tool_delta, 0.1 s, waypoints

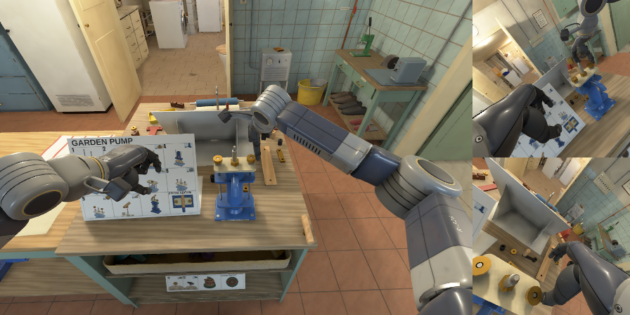R 57 448 528, 0 100 -1, -2 1 100, 72, tips 9 2 124, 24 89 125, 7 89 125, -10 40 66, -22 39 59. L -196 385 339, 18 95 26, -24 29 -93, 24, tips 15 -19 124, 15 -74 125, 7 -43 75, -10 -40 66, -22 -39 59. Base. Head 0 43. Camera 716, 0 68 73, 100 0 0

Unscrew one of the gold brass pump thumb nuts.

R518500501500500497493t511507501i500500500m499500500r500500500l500500500 L499501500501501499499t500499500i500500500m500500500r500499499l500500499 B500500500 E499500
